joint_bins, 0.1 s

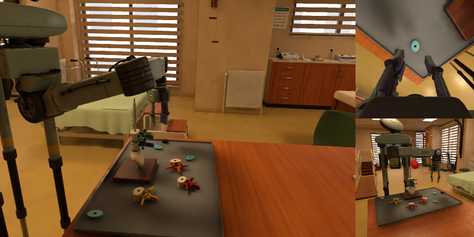R joints 8 108 -85 113 -71 88 -41, 503 341 138, 0 -1 -100, -56 -83 1, 44. Torso joints 619. Base. Camera 874 -642 501, -26 91 -32, 96 29 2

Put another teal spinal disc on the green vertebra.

127 126 124 129 124 125 129 92 128 128 128 128
